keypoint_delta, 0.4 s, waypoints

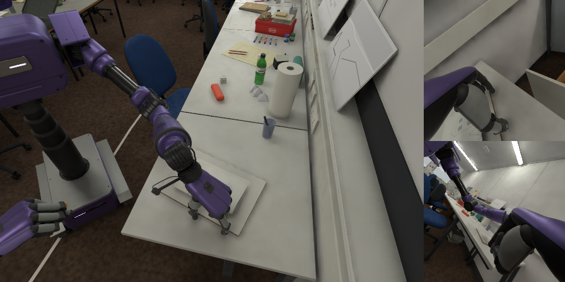R -547 844 415, 53 72 45, 55 -69 46, 0, tips 37 77 141, 30 82 217, 11 76 130, -17 70 116, -39 68 105. L -13 951 426, -4 100 -7, -88 0 48, 72, tips 27 -13 218, 26 -148 220, 11 -76 125, -17 -70 112, -37 -69 101. Camera 977, 0 73 68, 100 0 0

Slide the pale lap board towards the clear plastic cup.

R500500500t500500500i500502500m500500500r500499500l500500500 L511504521501500489499500506t499501499i499496499m500499503r500501502l501501502
